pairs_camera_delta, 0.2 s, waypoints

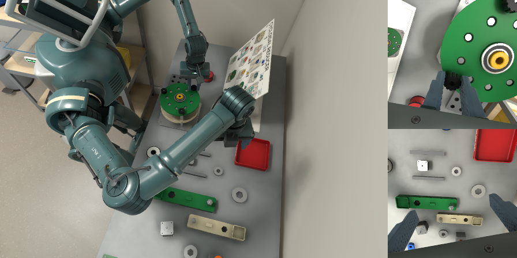R 88 49 694, -4 51 86, 100 -3 6, 110. L 0 -174 972, -3 51 86, -100 -3 -2, 24. Base. Camera 883, 3 -51 -86

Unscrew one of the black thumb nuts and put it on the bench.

R: position x=+0 y=+0 z=+0 | L: position x=+0 y=-1 z=-1 rotation rx=+0.0 ry=-0.1 rz=-0.3 grip=-6 | base forward=+0 left=+0 turn_left=+0.0
